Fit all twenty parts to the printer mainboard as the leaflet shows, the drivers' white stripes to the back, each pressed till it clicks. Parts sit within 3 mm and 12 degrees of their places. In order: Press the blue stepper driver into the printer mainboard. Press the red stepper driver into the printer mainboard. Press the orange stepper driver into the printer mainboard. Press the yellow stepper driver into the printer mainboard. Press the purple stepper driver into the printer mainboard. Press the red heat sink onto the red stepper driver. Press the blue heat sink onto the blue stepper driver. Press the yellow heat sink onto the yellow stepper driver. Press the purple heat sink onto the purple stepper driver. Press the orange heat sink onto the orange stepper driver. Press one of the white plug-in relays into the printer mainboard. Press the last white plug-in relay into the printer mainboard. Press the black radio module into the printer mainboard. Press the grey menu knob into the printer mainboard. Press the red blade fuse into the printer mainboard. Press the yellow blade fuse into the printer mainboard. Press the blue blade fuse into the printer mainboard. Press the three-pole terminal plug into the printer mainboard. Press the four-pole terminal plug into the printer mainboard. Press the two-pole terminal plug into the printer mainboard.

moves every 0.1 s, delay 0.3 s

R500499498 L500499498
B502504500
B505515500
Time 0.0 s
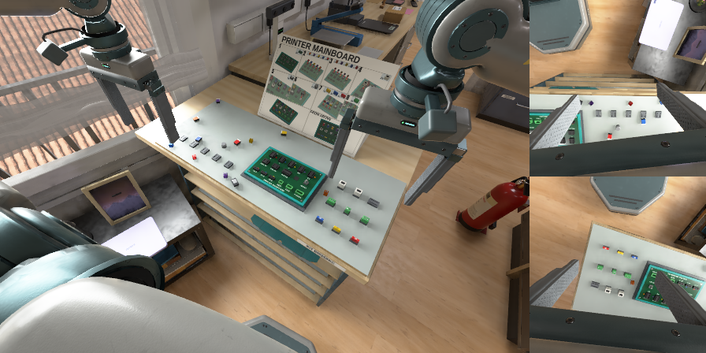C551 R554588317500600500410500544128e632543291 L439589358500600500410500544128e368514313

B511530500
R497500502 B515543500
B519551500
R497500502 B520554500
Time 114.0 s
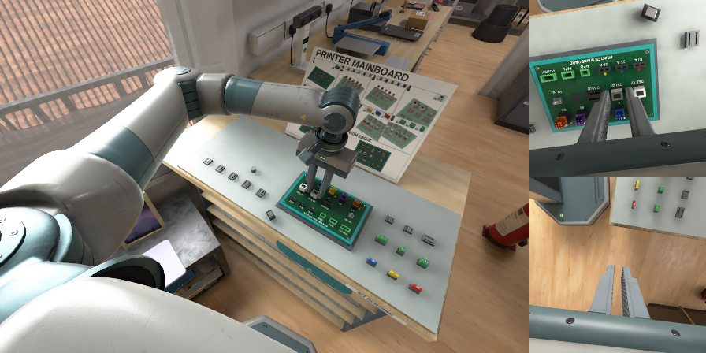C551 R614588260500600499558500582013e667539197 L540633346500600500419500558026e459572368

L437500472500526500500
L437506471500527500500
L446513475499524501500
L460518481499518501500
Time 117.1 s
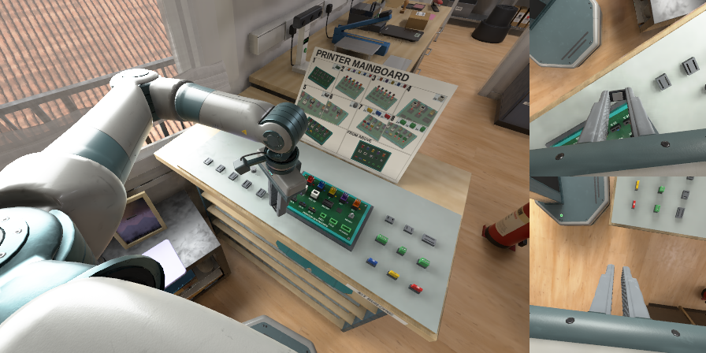C551 R614588260500600499558500582013e667539197 L516633333500600500448500585026e437572367

L566504512501477499500
L551513510501482499500
L535518507501487499500
L519517503
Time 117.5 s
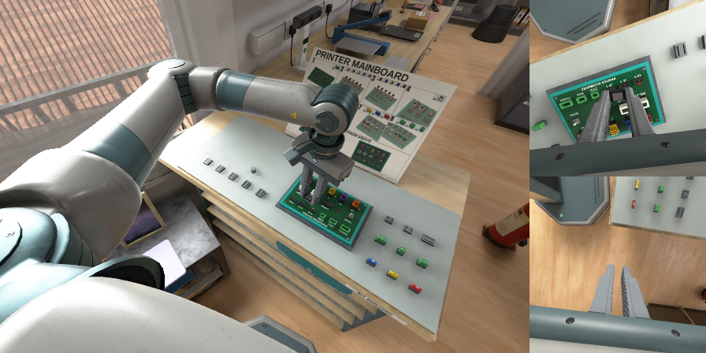C551 R614588260500600499558500582013e667539197 L537628338499600500428500570026e457568369

L508513501
L502506500500499499500
hold
hold
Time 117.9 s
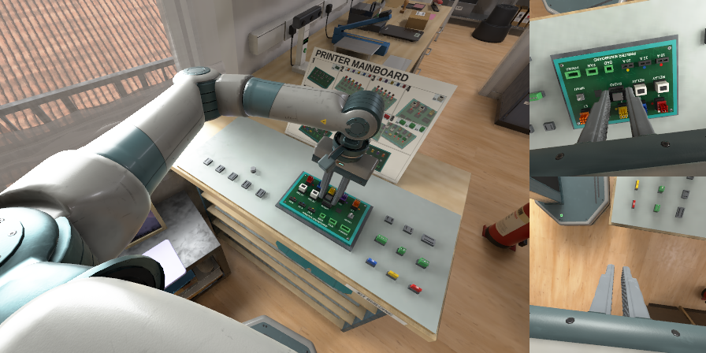C551 R614588260500600499558500582013e666539197 L549633340499600500419499559026e469571368

hold
L498502499
L498503499
L497505499
L498505500
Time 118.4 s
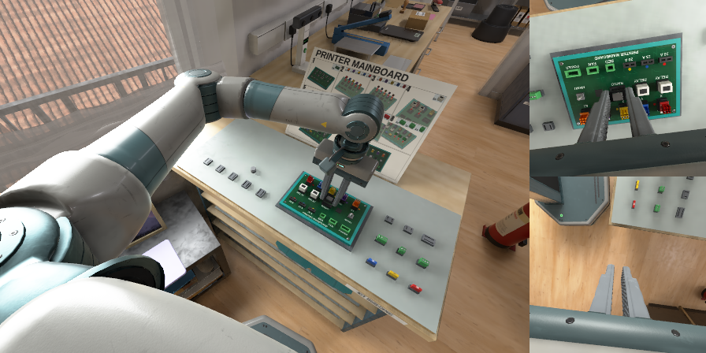C551 R614588260500600499558500582013e667539197 L550634340500600500419500558026e470572367

L498506500
L499507499
L499510499
L499512499
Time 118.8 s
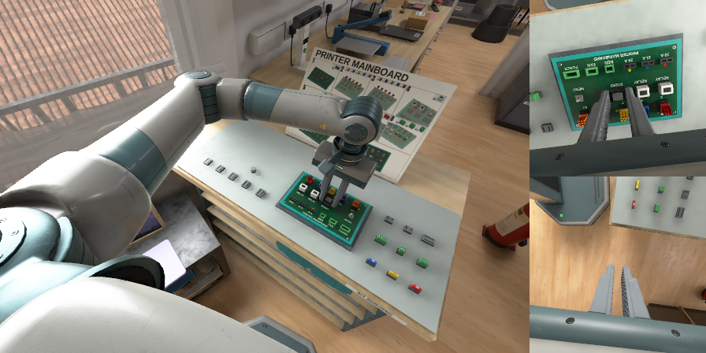C551 R614588260500600499558500582013e667539197 L549635340500600500419500558026e469573367

L498512499
L498508499
L498504499
L498500499
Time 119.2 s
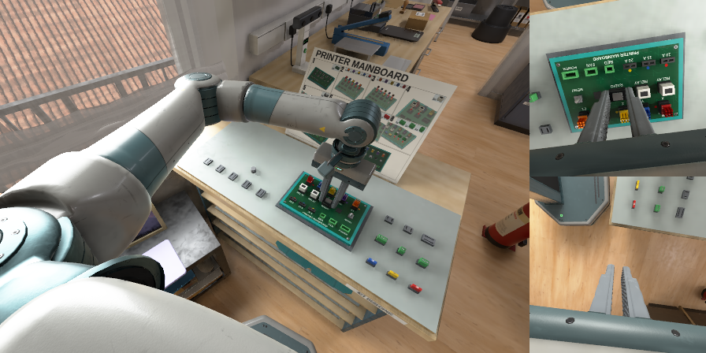C551 R614588260500600500558500582013e667539197 L550637340500600500419500558026e469574367

hold
hold
hold
L498499499
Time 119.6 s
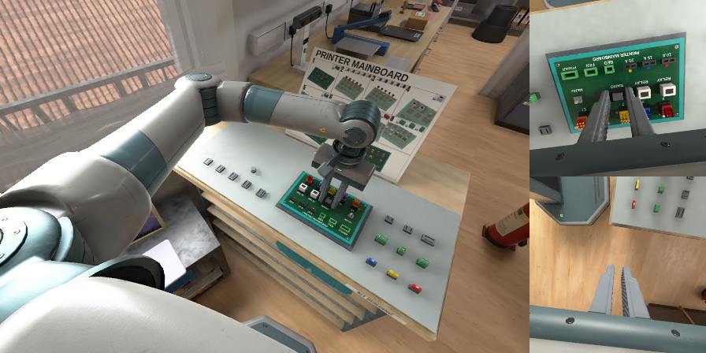C551 R614588260500600499558500582013e667539197 L549637340500600500419500558026e469574367

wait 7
L499499499500500500514
L499499499500500500508
hold
L499497500
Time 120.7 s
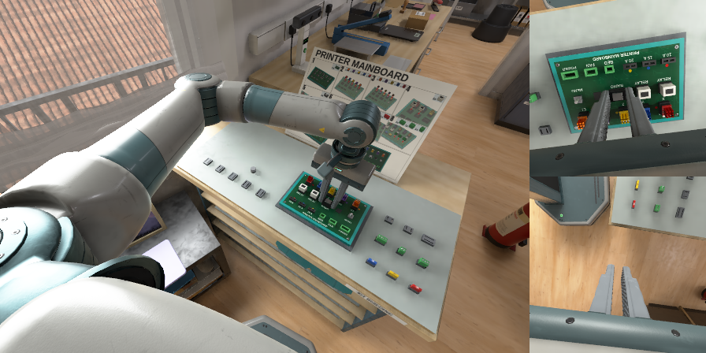C551 R614588260500600499558500582013e667539197 L549637340500600500419500558026e469574367

L499493500
L498486501
L496477501
L487476506
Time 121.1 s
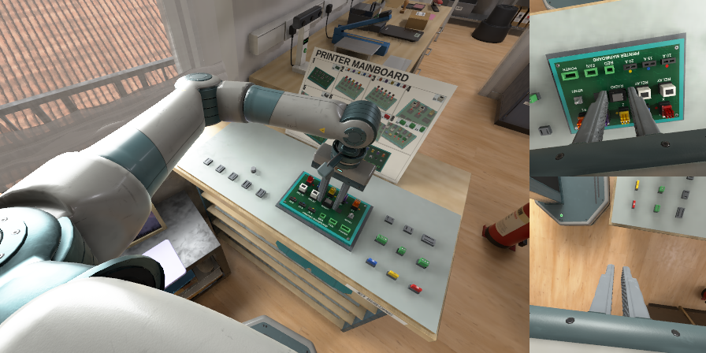C551 R614588260500600500558500582013e667539197 L549637340500600500419500558034e469574367

L475480514500500500491
L460488524
L446494533
L437498539
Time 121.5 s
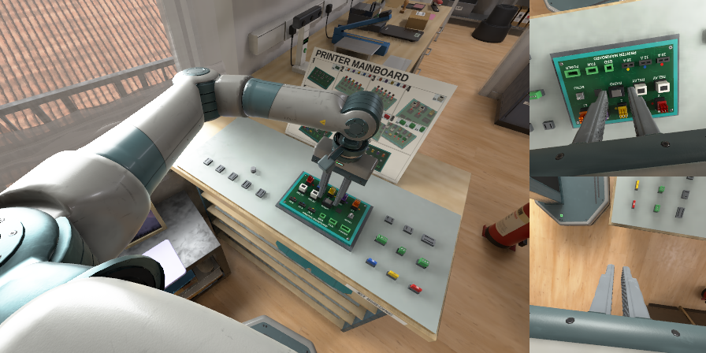C551 R614588260500600499558500582013e667539197 L548632340500600500419500558034e468571368

L432499541
L431499542
L430499542
L432502542
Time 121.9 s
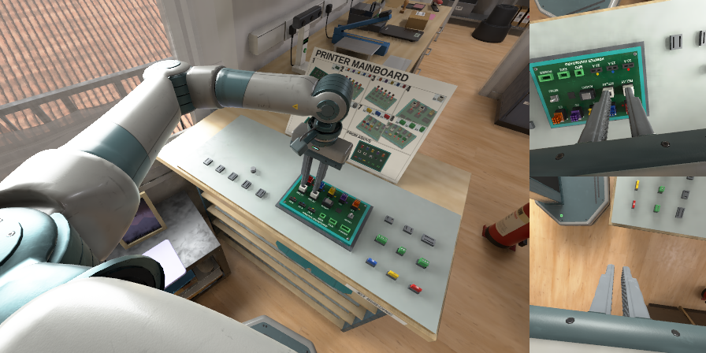C551 R614588260500600499558500582013e667539197 L534629350500600500419500558025e451568369

L434507540
L444514534
L457520525
L473520515
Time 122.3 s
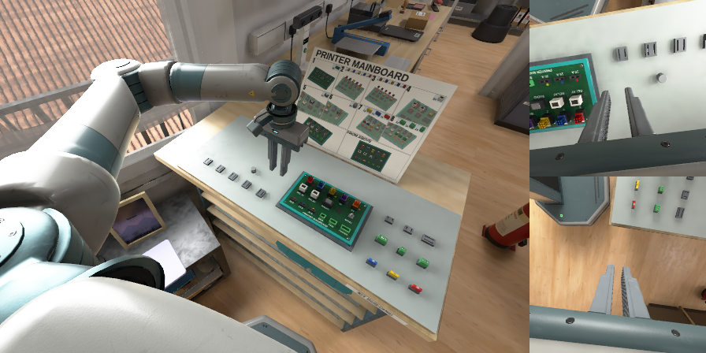C551 R614588260500600500558500582013e667539197 L512629363500600500419500558025e427567366

L487516507
L495509503
L498504500
hold
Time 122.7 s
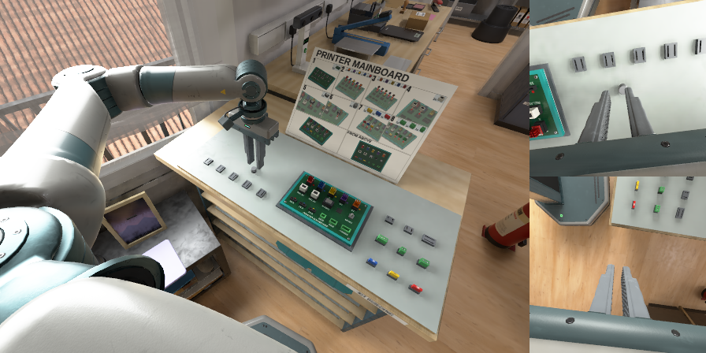C551 R614588260500600500558500582013e667539197 L497634373500600500419500558025e413568361

hold
hold
hold
hold
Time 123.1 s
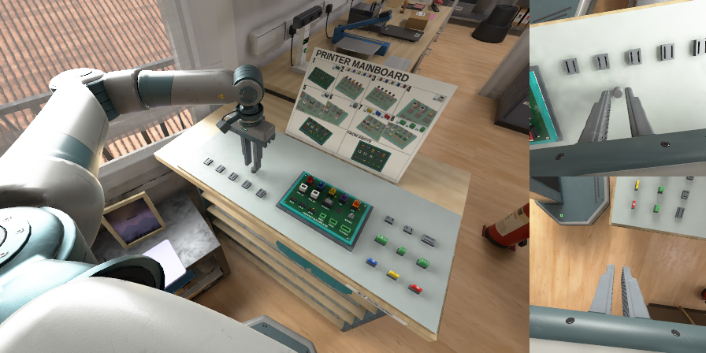C551 R614588260500600499558500582013e667539197 L496637374500600500419500558025e412569360

hold
L501499499
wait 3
L499500500
L500505500
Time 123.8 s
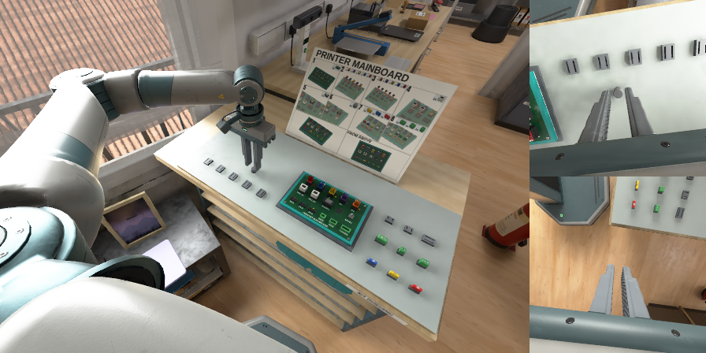C551 R614588260500600499558500582013e667539197 L496637373500600500419500558025e412569361

L500510501
L500514501
L499515501
L499512500
L499507499500500500475
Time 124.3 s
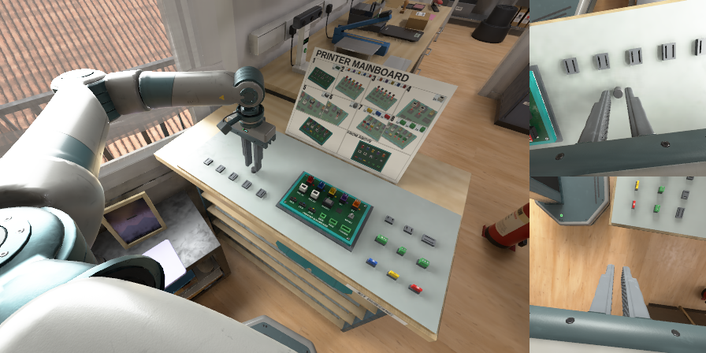C551 R614588260500600499558500582013e667539197 L496638374500600500419500558025e412569361

hold
L500500499
hold
hold
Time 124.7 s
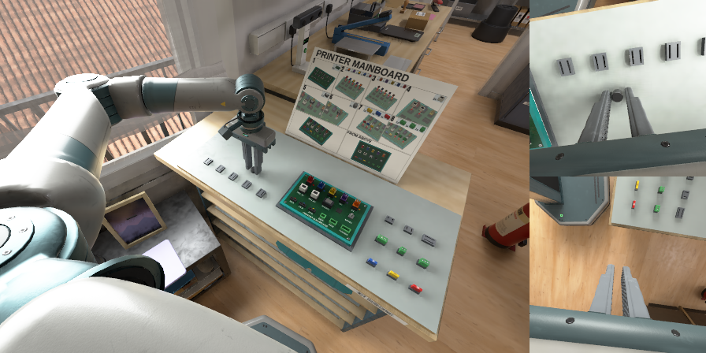C551 R614588260500600499558500582013e667539197 L496642374500600500419500558024e413571360

L500495500
L500490499
L505480496
L512472490
L528466480e525487512
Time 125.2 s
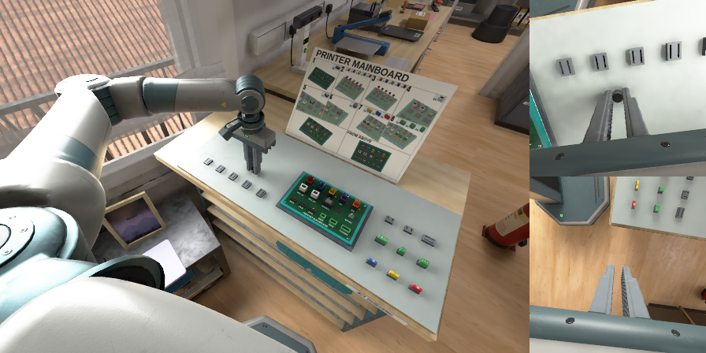C551 R614588260500600499558500582013e667539197 L496643374500600500419500558017e413572360

L542465471e540488516
L554471463e555489519
L561480458e565495518
L564489456
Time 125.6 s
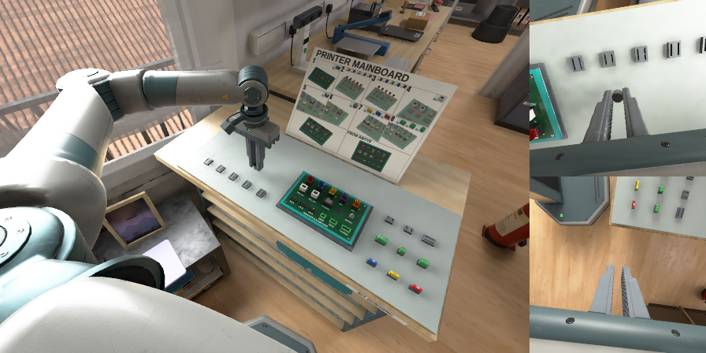C551 R614588260500600499558500582013e667539197 L500635372500600500419500558017e416569362

L566494455
L566497455
L565499455
L565499455
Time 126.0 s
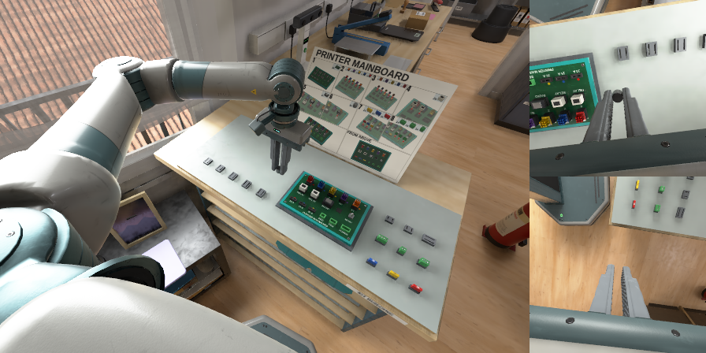C551 R614588260500600499558500582013e667539197 L516628361500600500419499558017e434566368

L565499456
L563500457
L558503460
L545509468
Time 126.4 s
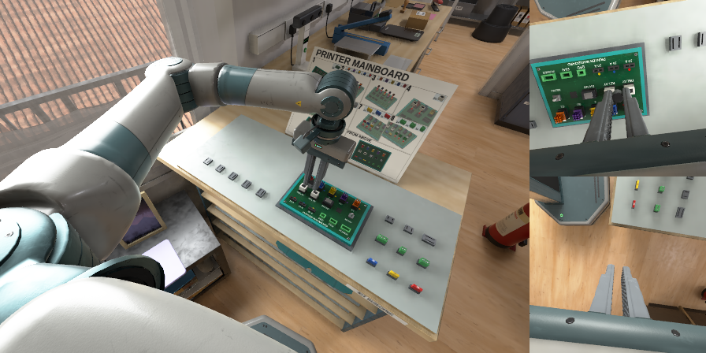C551 R614588260500600499558500582013e667538197 L540627346499600500419499558017e459567369

L531514477
L516514488
L507511494
hold
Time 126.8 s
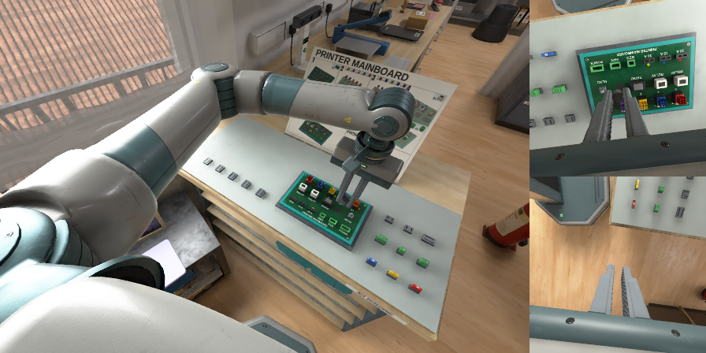C551 R614588260500600499558500582013e666538197 L557628334499600500419499558017e482569365

L500502498500500499500
L499500499
hold
hold
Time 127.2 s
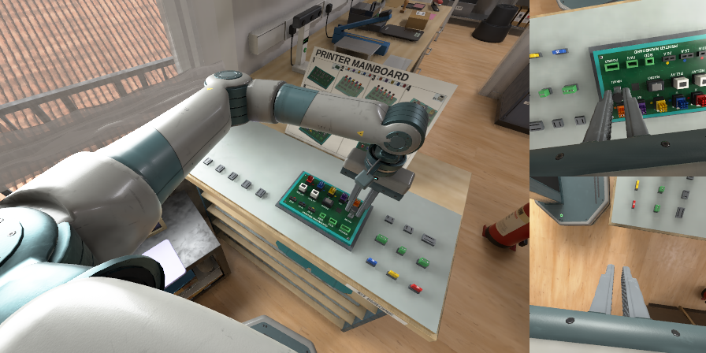C551 R614588260500600499557500582013e667538197 L563632330500600500419500558017e486571364

hold
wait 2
L498499500
hold
hold
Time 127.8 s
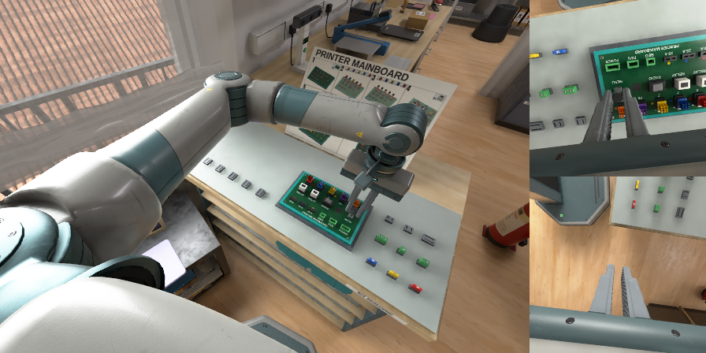C551 R614588260500600499558500582013e667538197 L563632330500600500419500558017e486572364

L498501500
L498503500
L498505500
L498505500
L498507500
L499510499
L498512500
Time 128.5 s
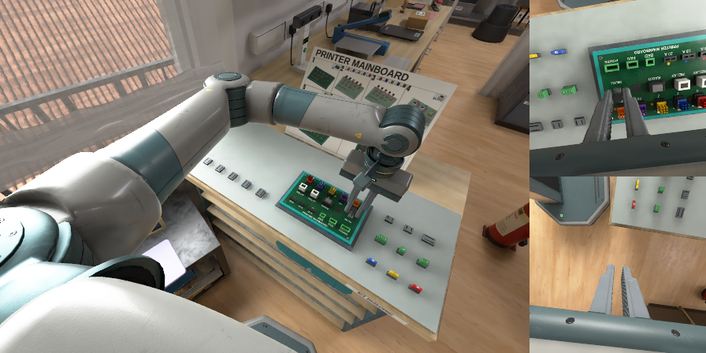C551 R614588260500600499558500582013e667538197 L563633330500600500419500558017e485572364

L498511500
hold
hold
L498503500
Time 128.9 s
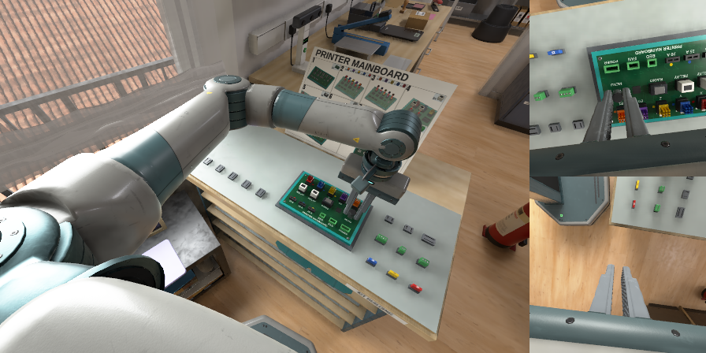C551 R614588260500600500558500582013e666538197 L563636330500600500419500558017e485574364

L498500500
hold
hold
hold
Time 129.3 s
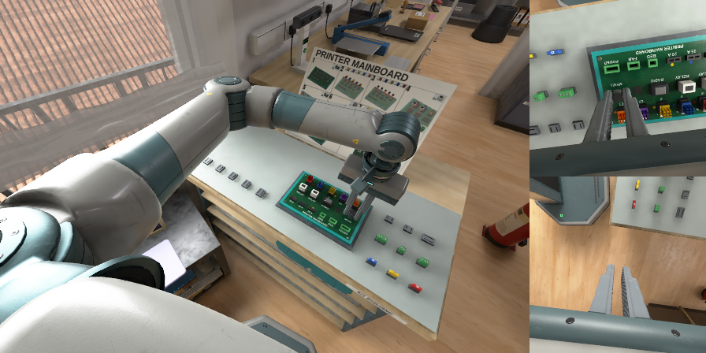C551 R614588260500600500558500582013e667539198 L563636330501600500419500558017e485574364

L499499499
hold
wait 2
L498499500500500500515
L498499500500500500508
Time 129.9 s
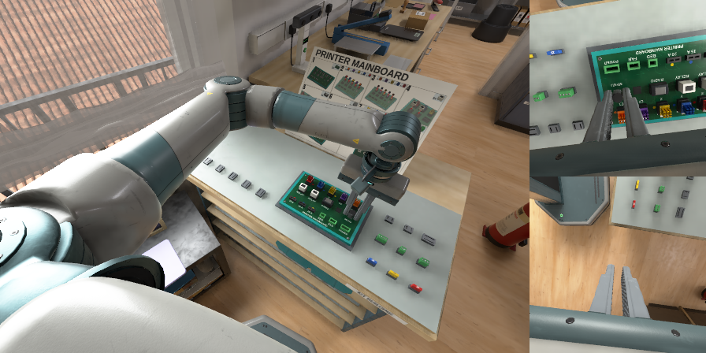C551 R614588260500600499558500582013e667538197 L563636330500600500419500558017e485574363

hold
L499499499
hold
R499496500 L499496500
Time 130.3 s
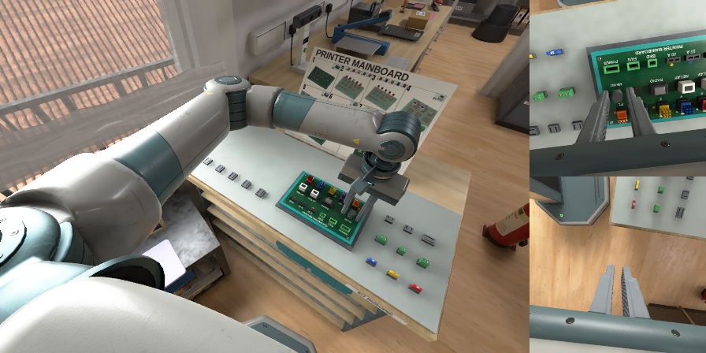C551 R614588260500600499558500582013e667538197 L563636330500600500419500558028e485574363

R499493500 L499493500
R502490503 L499485500
R508488508 L499478498500498500500
R520490519 L503478492500492500500
R534493530 L508482483500484500487
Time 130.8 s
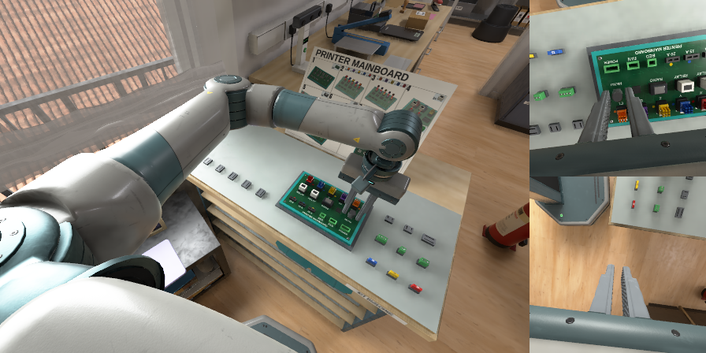C551 R614587260500600500558500582013e666538197 L563635330500600500419500558025e485573363

R546497540 L516490472500472500500
R554499546 L522495462500462500500
R557500549e502501522 L526498455500456500500e542502482
R558500550e501499526 L527499452500453500500e545493480
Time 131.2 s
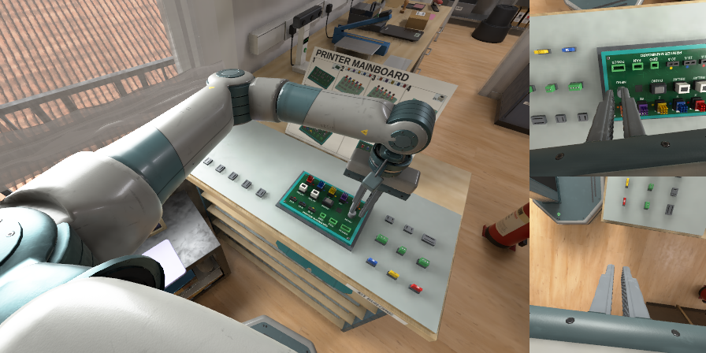C551 R621584267500600499557501582013e667538199 L565629327500600500413500549012e488570363

R556500549e501498528 L527498451500451500500e545493478
R554500547e500498531 L527498450500450500500
R544504538 L527499450500450499500
R532508528 L528500450500450499500
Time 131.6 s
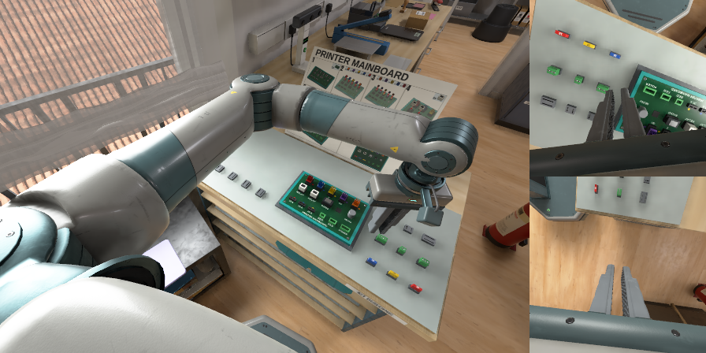C551 R639584282499600499557502582013e667539205 L573628313500600500400500504012e500570358

R517509516 L527503452500452499500
R508508507 L525508454500455499500e537499471
R502505502 L520514463500464499500e529497476
L514518474500474499500
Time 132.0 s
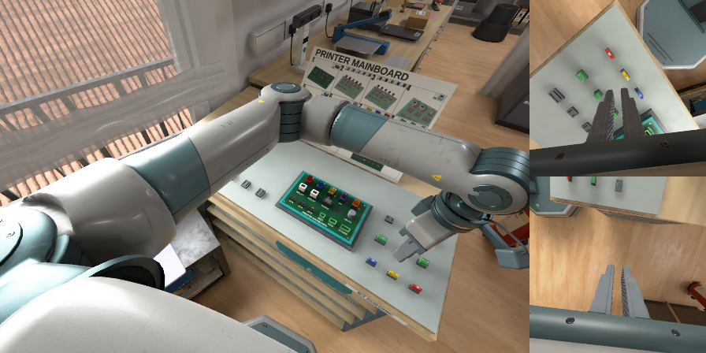C551 R653585294499600499558502582013e667539213 L582628298499600500413500450012e514570349

L507518486500484500500
L502514493
L500507498
hold
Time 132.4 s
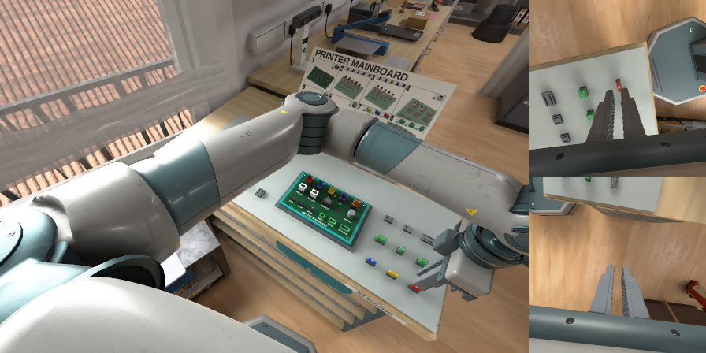C551 R654588296500600499558501582013e667540215 L589633287499600501439500421012e524570342

L499500499
hold
hold
R498499500
hold
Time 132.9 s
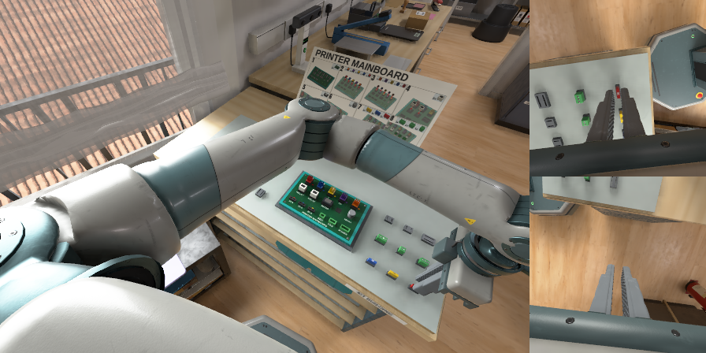C551 R654588296500600499558500582013e667540214 L590636286499600500442500418012e525572340

R497498500
R496498500
hold
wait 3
R499499500 L498503500
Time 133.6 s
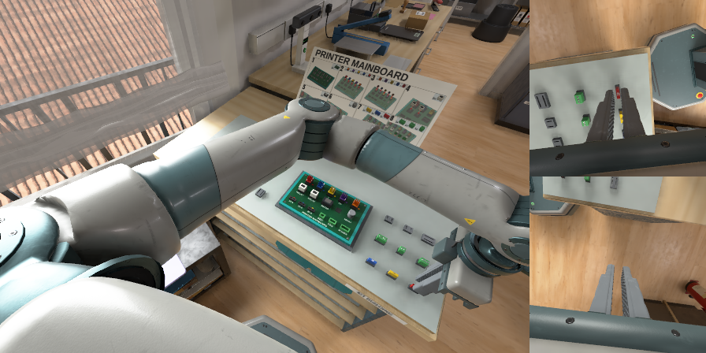C551 R654588296500600500558500582013e667540215 L590636285499600500442500418012e525572340

L498508500
L498512500
L498512500
L498509500
L498505499500500499488
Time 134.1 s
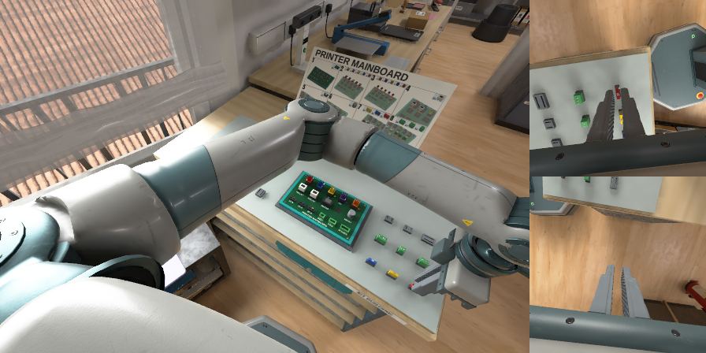C551 R654588296500600500558500582013e667540215 L590638286499600500442500418012e525573340

hold
hold
L499500500
L499499500
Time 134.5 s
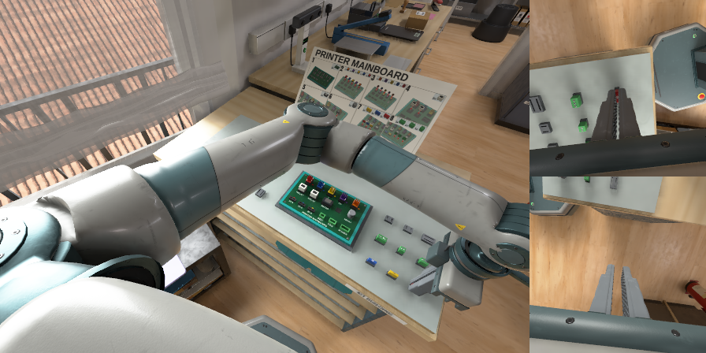C551 R654588296500600500558500582013e667540215 L589641286500600500442500418005e525575340

L499495500
L498490501
L493479505
L485471512
L470467526
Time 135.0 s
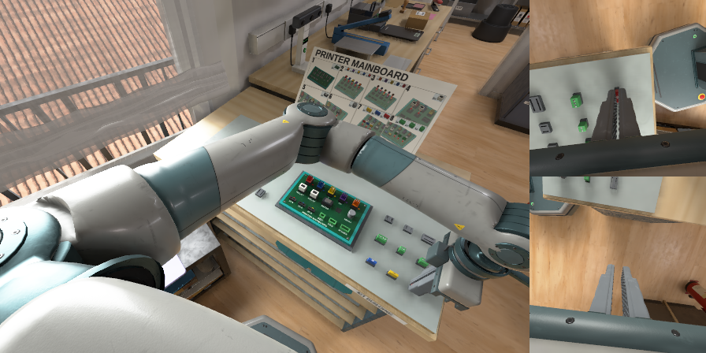C551 R654588296500600500558500582013e667540215 L589640286500600500442500418005e525575340

L456469538
L446477548
L440486553
L437493555
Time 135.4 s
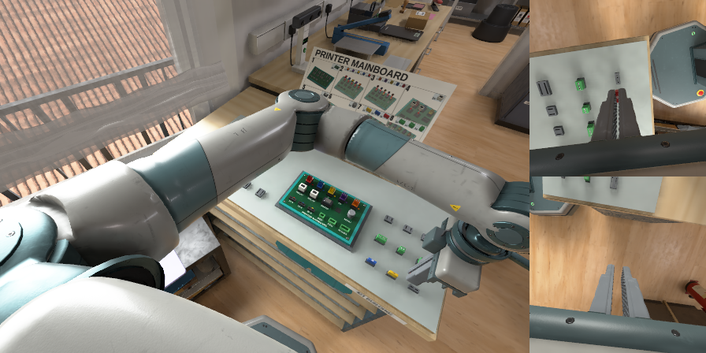C551 R654588296500600500558500582013e667540215 L584632291500600501442501418005e521571344

L437497555
L436499555
L436500555
L436500555
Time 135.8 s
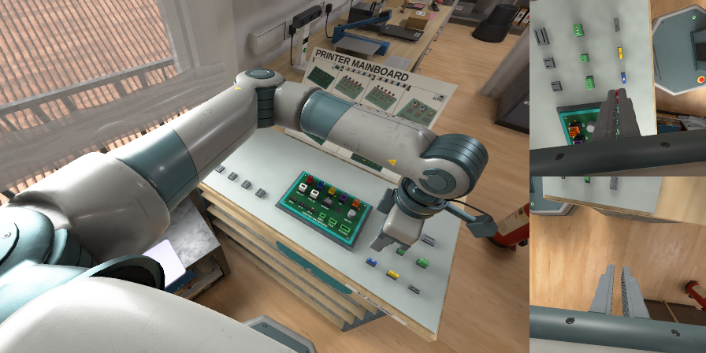C551 R654588296500600500558500582013e667540215 L566627307501600500442501418005e502567357

L437500555500500501500
L438502554
L442505551
L453511541
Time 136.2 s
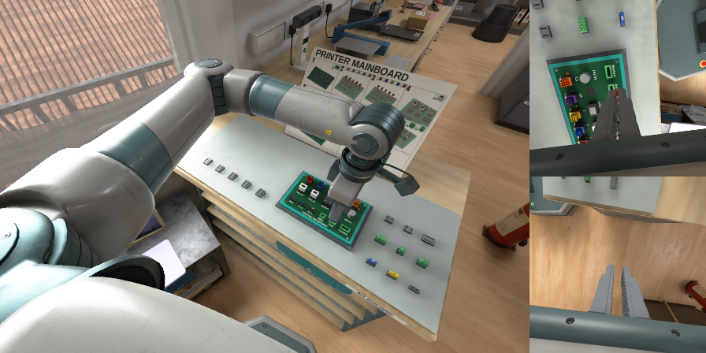C551 R654588296500600500558500582013e667540214 L546627325501600500442501419005e476567367

L466516529
L480516516
L490513508
hold
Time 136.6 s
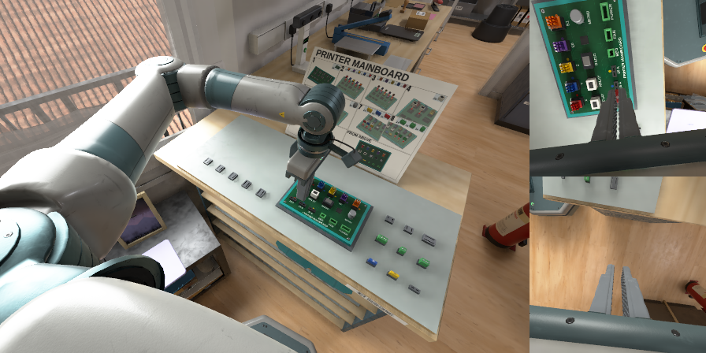C551 R654588296500600500558500582013e668540214 L529629340500600500442500419005e451567369

L498503500
hold
hold
hold
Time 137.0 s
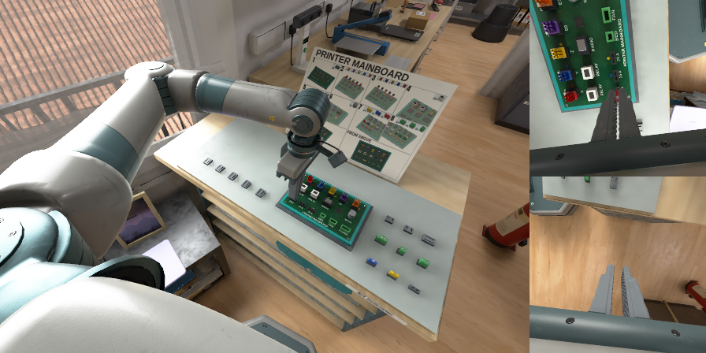C551 R654588296500600500558500582013e667540214 L526634344500600500442500419005e445569369

L498501500500501500500
L498503500
L498505500
L499505499
L499506499
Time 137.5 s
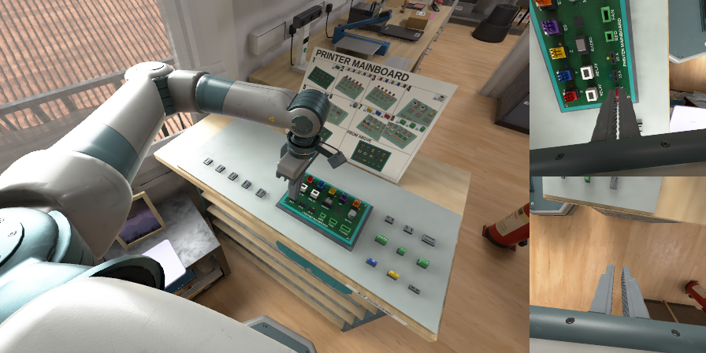C551 R654588296500600500558500582013e668540214 L525634343500600500442500419005e445569369

L499507499
L499510500
L499512500
L499512500
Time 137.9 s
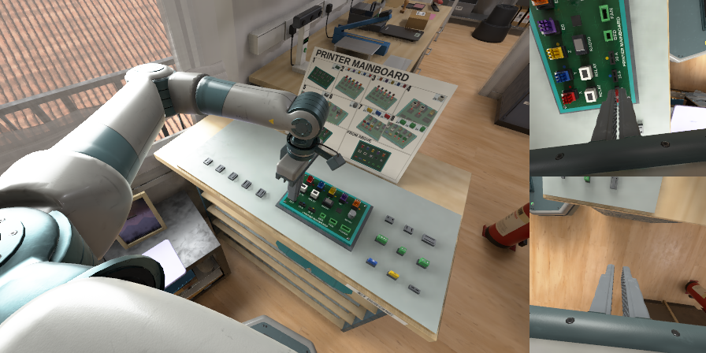C551 R654588296500600500558500582013e668540214 L525635344500600500441500419005e445570368

L498508500
L498505500
L498501500
hold
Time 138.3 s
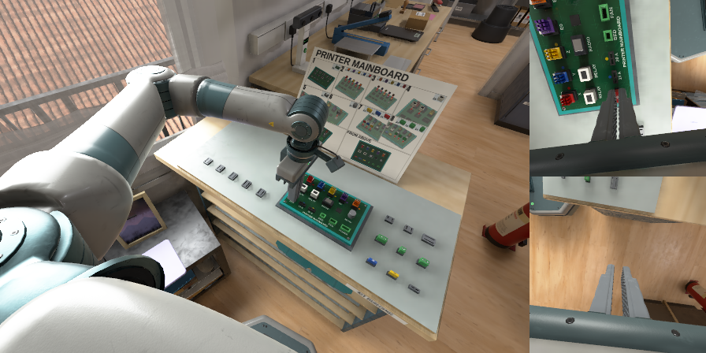C551 R654588296500600500558500582013e668540215 L525637344500600500441500419005e445571369

hold
hold
L499499499
hold
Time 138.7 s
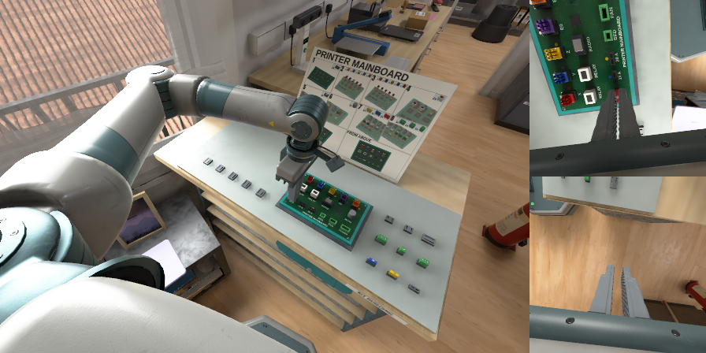C551 R654588296500600500558500582013e668540215 L525637344500600500441500419005e444571369

hold
hold
L499499499500500500514
L499499499500500500508
hold
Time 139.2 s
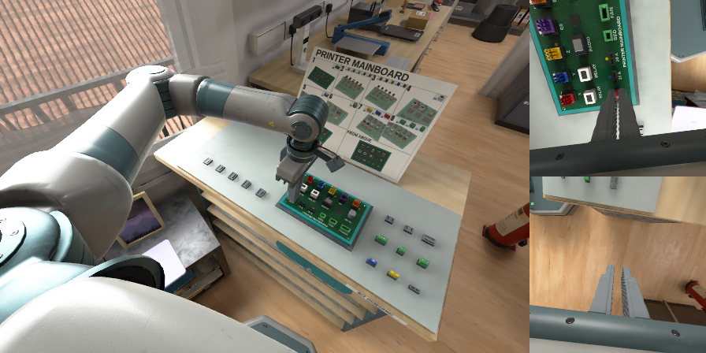C551 R654588296500600500558500582013e668540214 L525637343499600500441500419005e444571368

hold
hold
R498496499 L498497500
R498493499 L498492500
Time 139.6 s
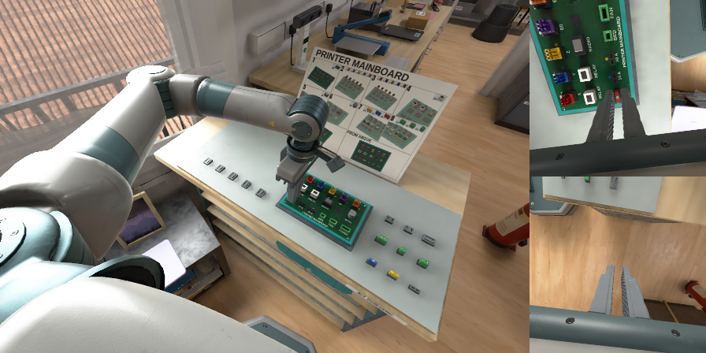C551 R654588296500600500558500582013e668540214 L525637343499600500441500419012e445571368

R493489499 L497482503
R486488499 L495472508
R470497499 L489465523
R454508498 L481462539
R439524497 L473464554
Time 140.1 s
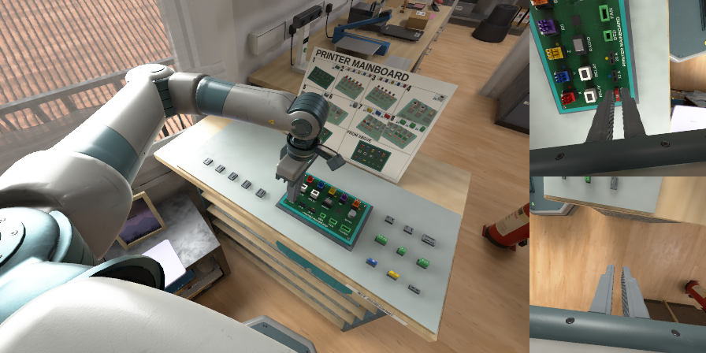C551 R654586296500600500558500582013e667539214 L525635343499600500441500419013e444570368

R432535497 L468467565
R428543496e499510523 L465477571
R427547496e498511529 L464486573
R426548496500501501500e496512537 L465494572
